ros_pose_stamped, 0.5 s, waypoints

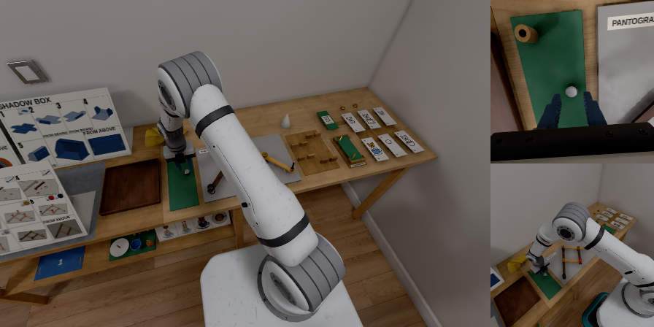R 584 245 60, 0 0 -100, 1 -100 0, 34. Base. Head -14 53. Camera -4 132 803, 58 -14 -80, -24 -97 0
pose: {position: {x: 0.5842, y: 0.2454, z: 0.0603}, orientation: {x: 1.000, y: 0.006, z: -0.001, w: 0.002}}
gripper: {position: 0.0340}
base: {forward: 0.0000, left: 0.0000, turn_left: 0.000}
head: {pan: -0.243, tilt: 0.925}

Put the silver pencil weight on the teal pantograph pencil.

pose: {position: {x: 0.5824, y: 0.2471, z: 0.0240}, orientation: {x: 1.000, y: 0.006, z: 0.000, w: 0.001}}
